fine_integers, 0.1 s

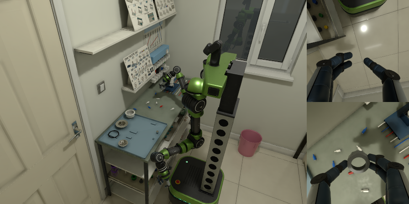R 546 -350 965, 40 -11 -91, -49 -86 -11, 44, tips 0 -31 145, 12 30 147, -12 31 147. L 160 478 675, 0 0 -100, -94 35 0, 26, tips 0 22 146, 12 -21 146, -12 -21 146. Base. Camera -166 1298 1980, 37 -74 -56, -89 -45 0
54561,-35043,96532,29544,-8191,6719,4424,0,-3090,14496,1152,3028,14689,-1151,3059,14671,15989,47786,67520,17924,-25788,-53,2631,0,2240,14572,1152,-2101,14630,-1152,-2101,14630,0,0,0

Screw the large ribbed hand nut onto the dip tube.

55287,-44017,99073,28373,-9342,7163,2939,0,-2060,14262,1152,2160,14544,-1152,2119,14477,15994,47776,67528,17926,-25791,-76,2608,0,2236,14576,1151,-2091,14635,-1151,-2091,14635,-2,-7,-3
